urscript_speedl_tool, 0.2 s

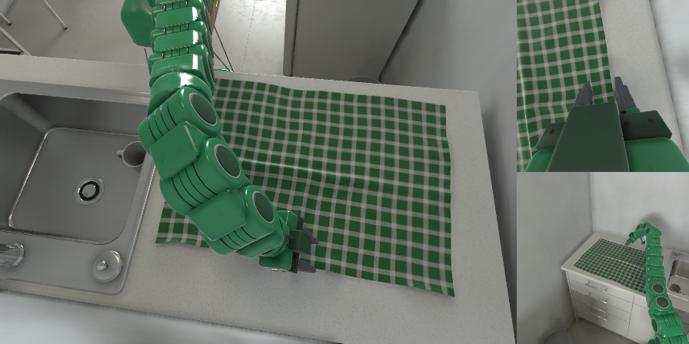R 70 591 50, 55 82 -15, -18 -6 -98, 43. Camera 1564, -4 93 35, 100 5 0

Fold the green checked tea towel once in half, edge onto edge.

speedl(in_tool([-0.086, -0.003, -0.006, 0.21, 0.03, -0.01]), a=5)
rq_move(138)
